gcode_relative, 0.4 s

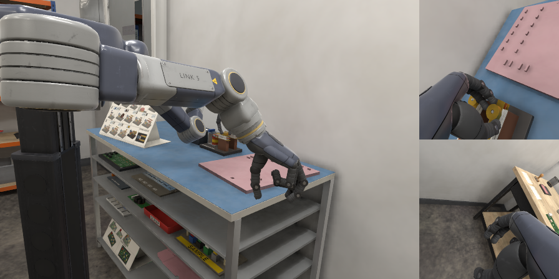R 492 -240 175, 1 -1 -100, 100 0 1, 49, tips 15 14 125, 24 79 126, 6 78 125, -10 40 66, -21 40 60. L 414 587 114, 1 0 -100, -100 -9 -1, 23, tips 15 -28 124, 24 -67 125, 5 -66 125, -10 -42 56, -22 -42 51. Base. Camera 366 -797 428, -2 97 -25, 100 3 4

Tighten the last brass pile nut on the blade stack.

T1 G91 G1 X0.0 Y-0.5 Z-0.1 A0.0 B0.0 C0.0 S49.2
T2 G91 G1 X0.1 Y-1.2 Z-0.1 A0.1 B0.2 C51.0 S32.7
T2 M100 (thumb) -0.2 2.9 0.0
T2 M100 (index) -0.1 -2.4 -0.1
T2 M100 (middle) 1.0 -3.6 0.0
T2 M100 (ring) 0.2 2.5 6.7
T2 M100 (little) -0.1 1.0 4.4
